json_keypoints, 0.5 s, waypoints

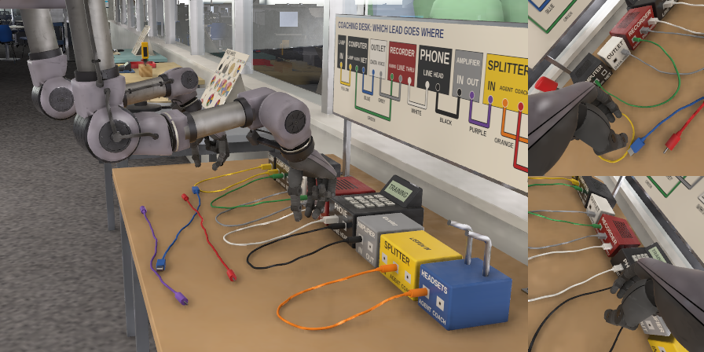R 448 -240 883, -10 -7 -99, 92 36 -12, 29, tips 15 25 125, 22 69 125, 5 69 126, -11 40 66, -27 38 59. L 457 237 881, -12 10 -99, -89 44 15, 29, tips 15 -25 124, 22 -69 126, 5 -69 125, -11 -40 66, -27 -38 59. Base. Camera -246 -1280 1291, 48 84 -26, 87 -50 0
{"right": {"points": [459.9, -231.4, 1001.8, 425.3, -249.0, 885.6, 470.7, -231.0, 879.8], "thumb": [14.9, 25.0, 124.6], "index": [22.5, 69.1, 125.4], "middle": [5.0, 69.3, 125.6], "ring": [-11.3, 40.0, 66.0], "little": [-27.1, 37.9, 59.3]}, "left": {"points": [471.2, 224.8, 999.4, 434.9, 247.6, 884.6, 478.2, 226.4, 877.1], "thumb": [15.4, -25.1, 124.0], "index": [22.4, -68.7, 125.7], "middle": [5.0, -69.0, 125.2], "ring": [-11.3, -40.3, 66.1], "little": [-27.1, -38.0, 59.1]}, "base": [0.0, 0.0, 0.000]}

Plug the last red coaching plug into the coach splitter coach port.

{"right": {"points": [436.7, -264.2, 993.0, 408.2, -264.0, 873.8, 457.6, -265.0, 872.2], "thumb": [15.0, 24.8, 124.7], "index": [22.3, 69.2, 125.4], "middle": [5.0, 69.3, 125.5], "ring": [-11.4, 40.2, 66.7], "little": [-27.4, 37.8, 59.4]}, "left": {"points": [436.5, 264.1, 992.6, 407.7, 263.5, 873.6, 456.2, 264.4, 871.7], "thumb": [15.4, -24.9, 124.0], "index": [22.2, -68.8, 125.6], "ring": [-11.2, -40.5, 66.8], "little": [-27.3, -37.9, 58.5]}, "base": [-0.1, 0.0, 0.000]}
